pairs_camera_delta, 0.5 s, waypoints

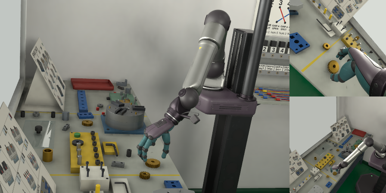R 34 210 1343, -12 95 30, -90 3 -44, 63, tips 15 9 124, 23 86 125, 6 87 125, -10 40 66, -21 39 59. Base. Camera 631, 11 -95 -30

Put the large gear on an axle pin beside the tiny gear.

position x=-3 y=+21 z=+7 grip=-1 thumb thumb_x=+0 thumb_y=+0 thumb_z=+0 index index_x=+0 index_y=-1 index_z=+0 middle middle_x=+0 middle_y=-1 middle_z=+0 ring ring_x=+0 ring_y=+0 ring_z=+0 little little_x=+1 little_y=+0 little_z=+0
